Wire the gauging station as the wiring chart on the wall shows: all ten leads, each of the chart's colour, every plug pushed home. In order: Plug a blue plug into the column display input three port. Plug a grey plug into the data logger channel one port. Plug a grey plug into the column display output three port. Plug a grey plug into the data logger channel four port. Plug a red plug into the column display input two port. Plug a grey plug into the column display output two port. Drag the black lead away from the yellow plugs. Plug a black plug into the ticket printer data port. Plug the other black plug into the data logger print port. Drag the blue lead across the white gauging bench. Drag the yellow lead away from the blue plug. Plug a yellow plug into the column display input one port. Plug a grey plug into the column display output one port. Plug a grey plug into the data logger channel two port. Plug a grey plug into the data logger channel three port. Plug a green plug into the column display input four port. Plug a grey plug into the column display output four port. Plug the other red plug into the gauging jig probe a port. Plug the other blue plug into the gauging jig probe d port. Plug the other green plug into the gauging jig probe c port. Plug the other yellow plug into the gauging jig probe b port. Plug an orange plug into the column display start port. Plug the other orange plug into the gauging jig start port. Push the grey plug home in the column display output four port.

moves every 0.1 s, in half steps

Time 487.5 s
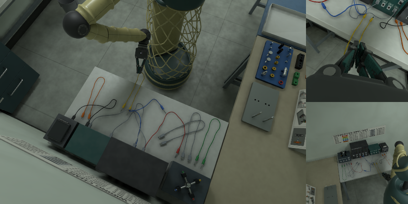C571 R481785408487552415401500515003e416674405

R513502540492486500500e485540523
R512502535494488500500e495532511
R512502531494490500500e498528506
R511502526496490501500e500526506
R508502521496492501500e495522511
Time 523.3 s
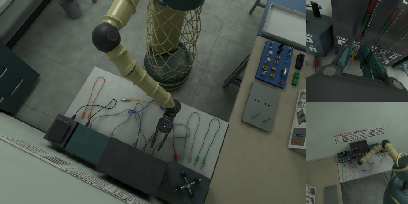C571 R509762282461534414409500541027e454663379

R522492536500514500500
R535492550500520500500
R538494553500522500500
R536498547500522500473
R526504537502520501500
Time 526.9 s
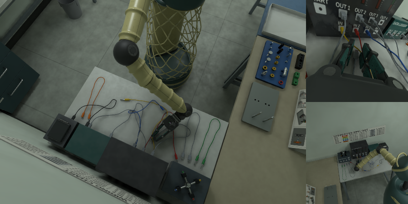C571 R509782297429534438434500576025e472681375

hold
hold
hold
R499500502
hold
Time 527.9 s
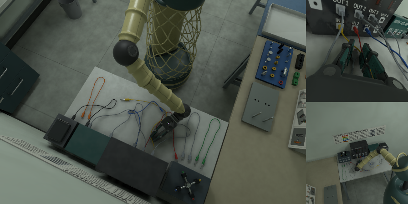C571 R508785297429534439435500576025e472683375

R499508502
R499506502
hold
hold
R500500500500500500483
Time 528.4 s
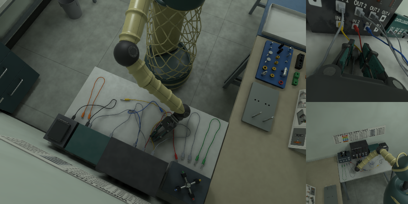C571 R508786297429534438434500576025e473684375

hold
hold
hold
hold
hold
R512494510
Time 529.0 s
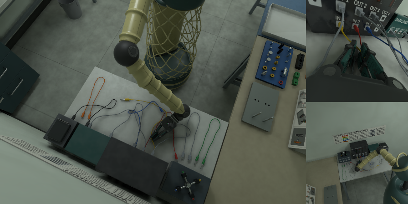C571 R508786297429534438434500576015e473684375

R524488518
R535484523
R540484525
R549484530
R553484533
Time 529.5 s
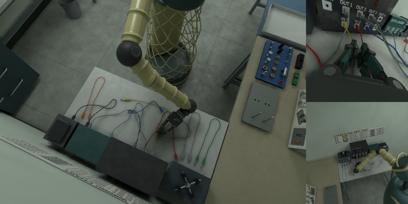C571 R518783304429534438434500575015e476683374

R549480538500498500500
R540474539500494500500
R529466542500490500500
R521460548500488500500
R516456549500488500500
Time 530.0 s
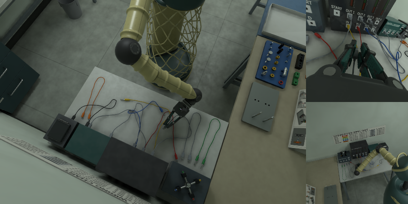C571 R527774315435535432428500569015e475677373

R517456547500488500500
R513458548499488502500
R504462547499488502500
R488472546500492500500
R469482547500494500500
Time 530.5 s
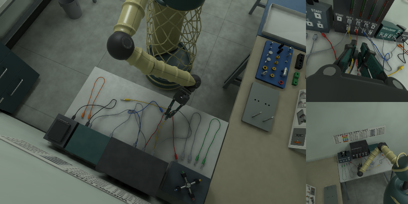C571 R527765328442535426421500562015e468670374

R459486546
R455488545500496500500
R460490542500496500500
R462490541
R466490536499498502500
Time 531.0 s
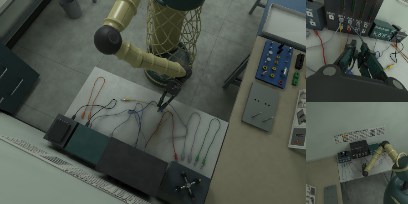C571 R516762340445535424419500559015e455667379

R469490532
R470490530500498500500
R473492527500498500500
R476494524500498500500
R482494519
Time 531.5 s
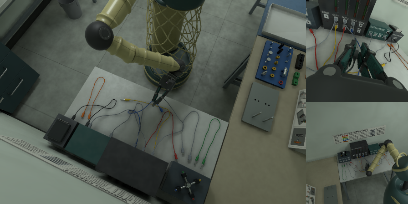C571 R508760347447535423418500557015e446665383

R482494518500498500500
R484496518
R490496512
R496498505499500502500
hold
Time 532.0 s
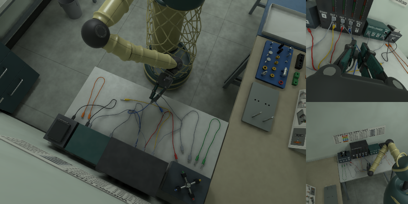C571 R505759350448534422417500556015e442664385

R502500501
hold
R498498501e500496500
R486500498500498500500
R472502496500496500500
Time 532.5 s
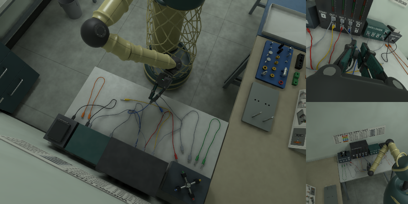C571 R503759349448534422417500555015e442663385

R457504495498494499500
R449502495498492499500
R445502494500490500500
R446502492499492502500
R445502494498492501500
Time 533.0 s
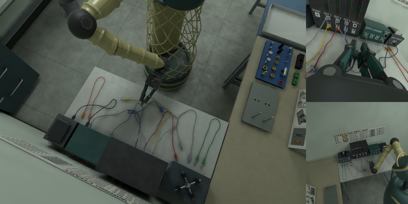C571 R489760347454533418413500549015e429660394

R446502492498492499500
R444504493500492500500
R444502491499492502500
R446502492498492501500
R447504490498492499500
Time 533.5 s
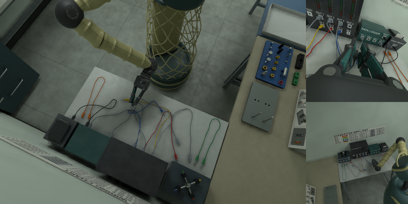C571 R474761344460532414410500543015e414659406

R447508488500494500500
R447508482
R451512477
R454514473500498500500
R456514474
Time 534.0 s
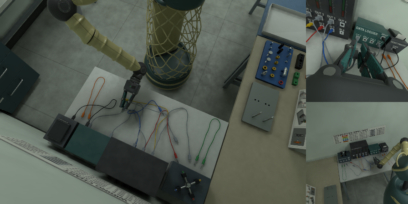C571 R461765338462532413409500540015e405659416

R458512474
R461510476
R465510479
R468510482
R470508482
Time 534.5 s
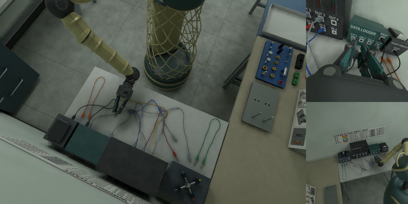C571 R450768332462532413408500540015e402660420

R476506484
R479504487
R487502494
R496500499
hold
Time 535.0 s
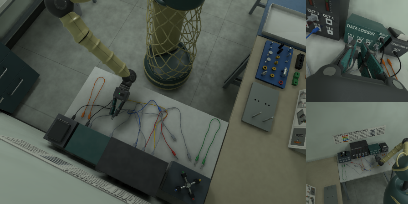C571 R447769329462532413408500540015e400660421

hold
hold
hold
hold
hold
R495504490
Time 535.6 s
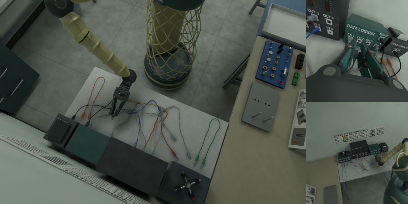C571 R447769329462532413408500540015e401660421

R486512479
R478518468
R475522465
R473520465
R476518468e520498477
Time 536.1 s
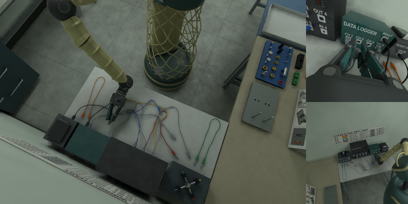C571 R441774321462532413408500540015e404661417

R478514468
R482510471
R484508476
R487504479
R489500480
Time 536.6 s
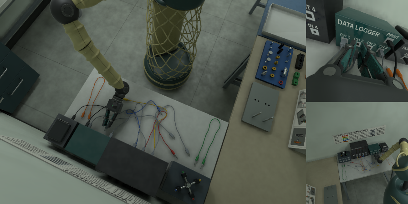C571 R436778313462532413408500540015e408661412

R493498483
R496498486
R497498491
hold
R500498500
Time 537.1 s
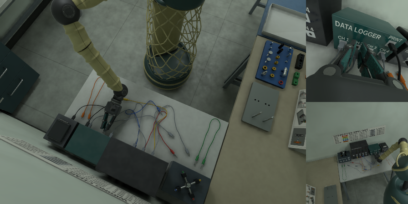C571 R434778310462532413408500540015e409661411

hold
hold
R499498496
R497498491
R495498490
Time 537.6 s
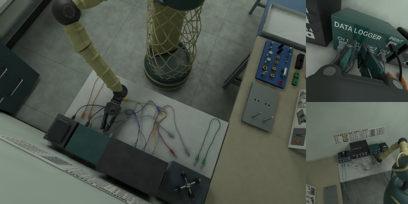C571 R433778309462532413408500540015e409661411

R496498493
R497498495
R497496495
R499496496
hold
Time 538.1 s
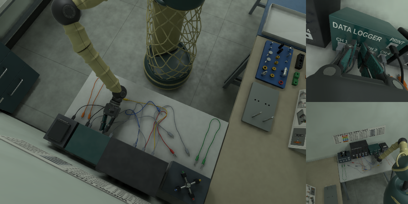C571 R433778307462533414408500540015e409661411

hold
hold
hold
R498496493
R497496491
R495496488
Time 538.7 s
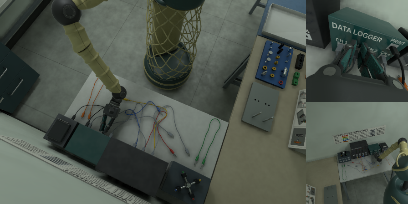C571 R432778307462533414408500540015e409661411

R496496486
R495496484
R493496483
R494496486
hold
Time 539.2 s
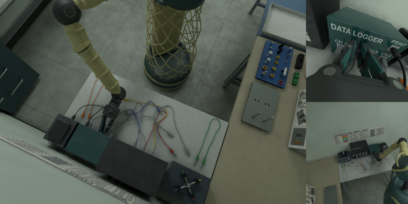C571 R432778305462534414408500540015e410661410

hold
hold
hold
hold
hold
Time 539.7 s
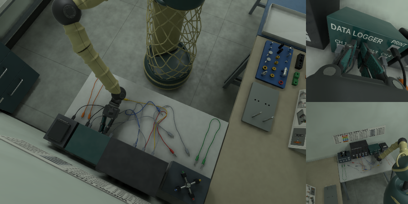C571 R432778305462534414408500540015e410660410

hold
hold
hold
hold
hold
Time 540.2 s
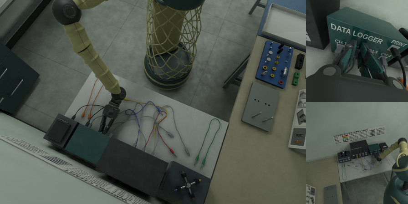C571 R432778305462534414408500540015e410660410

hold
hold
hold
R498496493
R499496498
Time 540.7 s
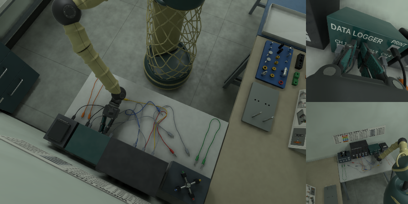C571 R432778305462534414408500540015e410661410

R502496501
R503496505
hold
hold
R503496505499500502514
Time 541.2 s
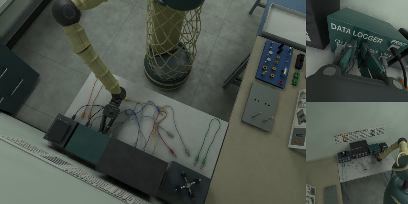C571 R432778305462533413408500540015e410661410

R503496505499500502513
hold
hold
R506494506
R511490518
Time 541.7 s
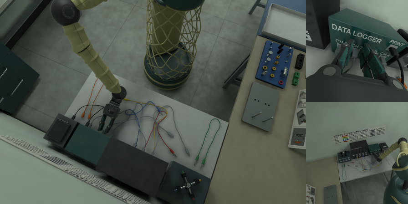C571 R432777307462532413408500540028e409660411

R514482529
R517476539
R518478531
R508490515
hold
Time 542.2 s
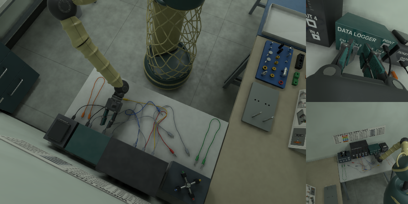C571 R436773313462532413408500540028e405659416

hold
hold
R516476522
R533454542
R544440549
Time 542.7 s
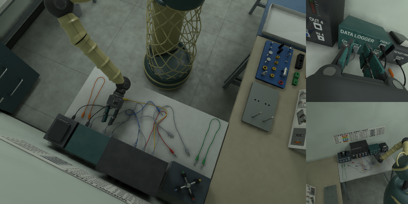C571 R440767319462532413408500540028e402659420

R553438545
R572452524500494500500
R589468502500486500500
R600480487500482500500
R603484483500482500500
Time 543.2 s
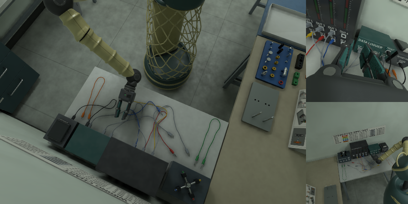C571 R461757322471533410405500531028e402656419

R603484483500482500500
R601486483502482501500
R600488482502482499500
R603484483501482498500
R603484485500482500500
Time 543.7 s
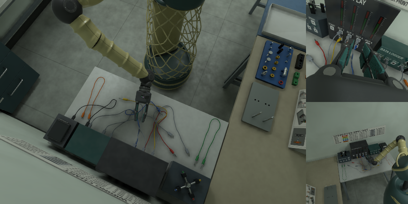C571 R489753317486533407401500515028e415651405

R601486483502482501500
R598494473502482501500e563484450
R595504464500482500500
R593512457500482500500
R589516454501482498500
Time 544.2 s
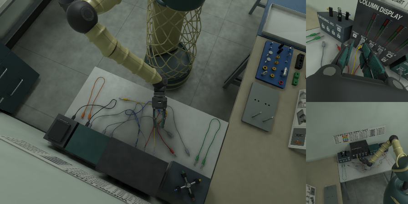C571 R514754308501534406400500499028e433648392

R585518453501482498500
R581518454500482500500
R580516456500482500500
R576514458500484500500
R571514461502484501500e554506473
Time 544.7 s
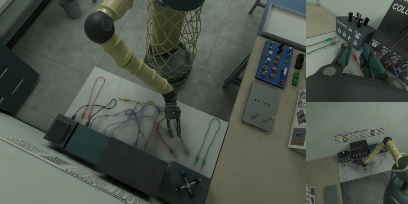C571 R536759296515534407401500484028e450651382

R566512464500486500500
R563514465500486500500
R560516468500486500500
R554512468501488498500
R546514472501490498500
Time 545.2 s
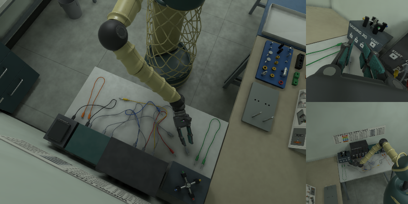C571 R552763287526534410404500472028e463655376

R534518477500492500500
R520526481500494500500
R507530483
R502534488e519524493
R497534491
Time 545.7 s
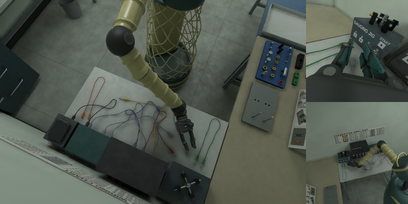C571 R556771282529534411405500469028e469661374

R496530493
R495526494
R496520493
R497522495
R497520495
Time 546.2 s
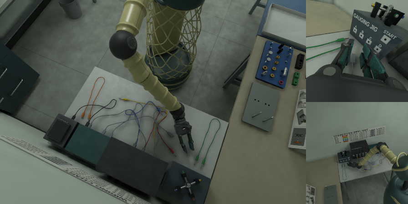C571 R555778280529534411405500469028e471667373

R499510496
R500502500
hold
hold
R502510501
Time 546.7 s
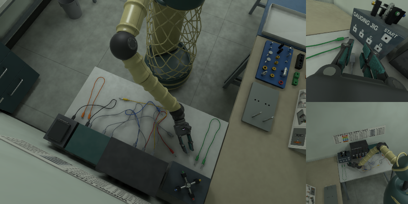C571 R555779280529534411405500469028e471668373

R502520501
R502524501
R500520500
R500518500
R501514502
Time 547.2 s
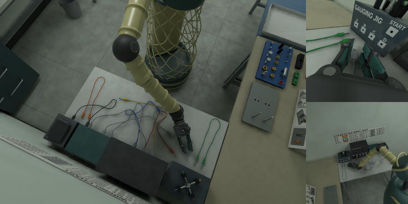C571 R555785280529534411405500469028e473672373

R502512501
R502510501
hold
hold
R500500500500500500479
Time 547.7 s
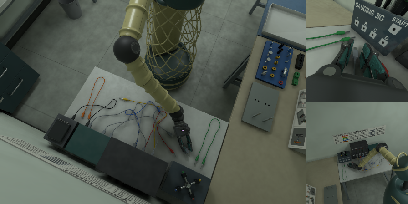C571 R555786280529534411405500469028e474674373

hold
hold
hold
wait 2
R501486502
R501470502
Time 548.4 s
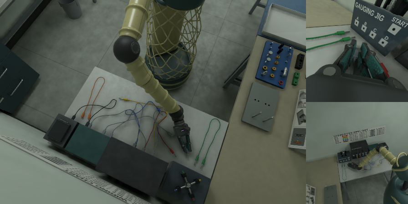C571 R555786280529534411405500469015e474674373

R499454502
R498446506e487454500
R494438513500504500500
R490430520501508502500
R483424528500512500500
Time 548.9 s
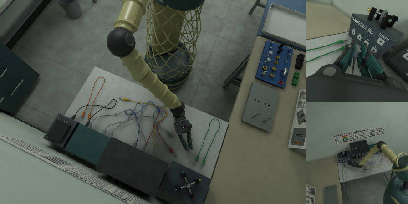C571 R553771282527534410404500471015e469661374

R477422535500514500500
R474422538500516500500
R473422540500516500500
R473424540499516502500
R473422542499516502500e471444520
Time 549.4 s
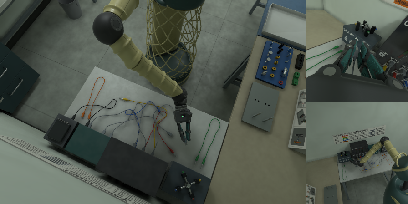C571 R546750292515534407401500484015e458646378

R473420542500516500500
R473420540500518500500
R473422540500518500500
R475422540499516502500
R471424541498516501500
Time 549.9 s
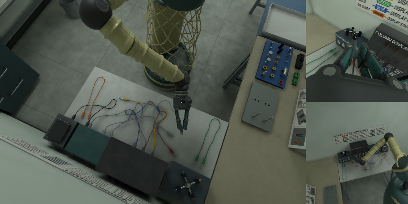C571 R539729303501535406400500499015e449633385

R465430539498518499500
R455442537500518500500
R446452534500516500500e460474529
R440462532500516500500
R439466529499514502500
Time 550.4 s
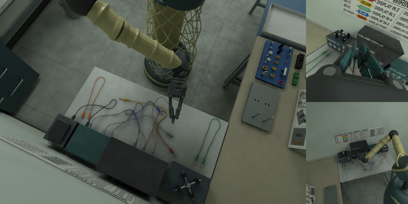C571 R526715313488535407401501513015e438626393

R439470527499514502500
R442470524500514500500
R449474524500512500500
R451476523499512502500
R456478520499512502500
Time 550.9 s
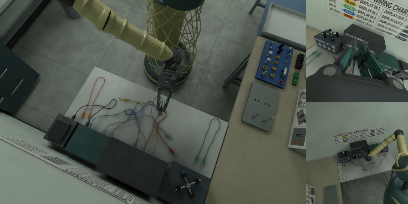C571 R511708320478535409403500523015e425625402

R459478519500510500500
R463482518500508500500
R468482517498508499500
R471484514500508500500
R476486511500506500500
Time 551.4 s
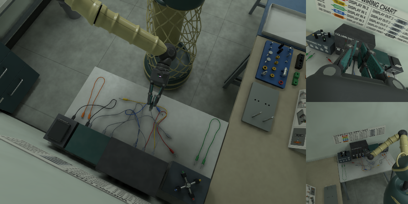C571 R501703324471535411405500531015e417627410

R485490508
R495494503499502502500
R500498500
hold
hold
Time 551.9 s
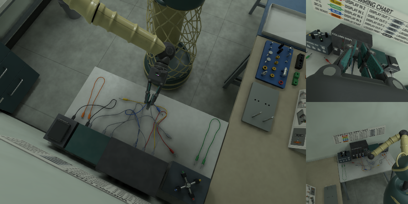C571 R499702325470534411405500532015e415627411

hold
R489506503
R476516503500502500500
R463524503
R456530506498504499500
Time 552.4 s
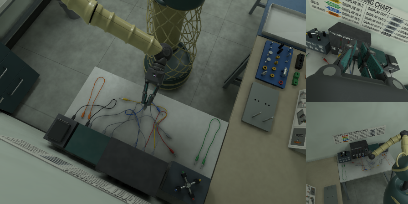C571 R494705325469535411406500533015e412630413

R448534507498504499500
R439538508500504500500
R430544510500504500500
R426548509499504502500
R424548508498506501500
